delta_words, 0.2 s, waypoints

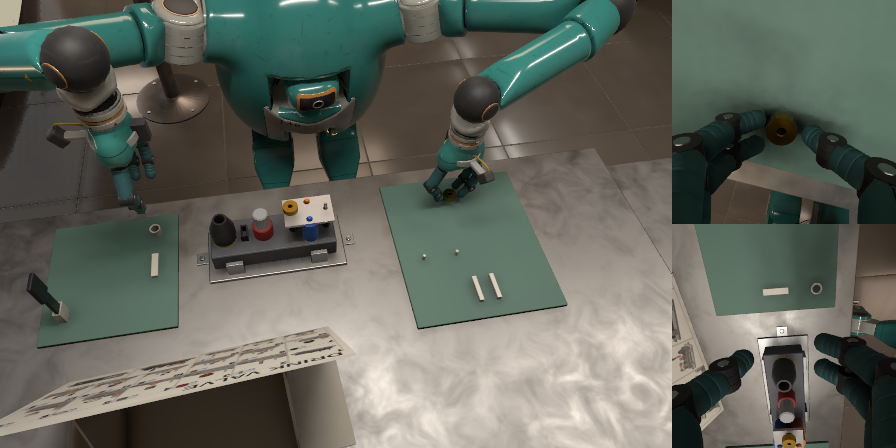R -292 615 493, 1 100 0, -14 0 99, 48, tips 0 -33 146, 12 32 146, -12 32 147. L 226 796 632, 0 100 0, -90 0 -43, 29, tips 0 23 145, 12 -22 146, -12 -23 146. Base. Camera 821, 1 82 57, 100 -1 0

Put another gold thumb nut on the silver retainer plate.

R right 0 open 1t500500500i500499500m500500500 L down 4 near 1 open 1t500500500i500499500m500500500 B500500500
